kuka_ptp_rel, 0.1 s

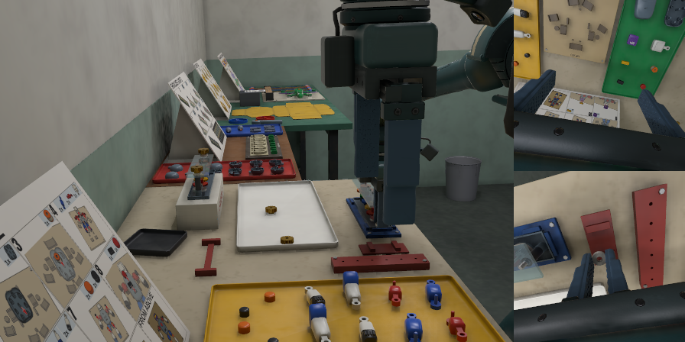R joints 58 57 -75 136 -111 93 -106, 302 -194 62, 0 0 -100, -3 100 0, 17. L joints -25 125 31 97 121 -88 23, 426 376 305, 0 0 -100, 0 100 0, 110. Torso joints 379. Base. Camera 514 790 429, 2 -97 -26, -100 -1 -4

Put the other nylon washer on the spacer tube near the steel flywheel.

R: PTP_REL {A1 1.42, A2 0.51, A3 1.46, A4 0.82, A5 2.57, A6 1.28, A7 0.23}
R: GRIP(0.0)
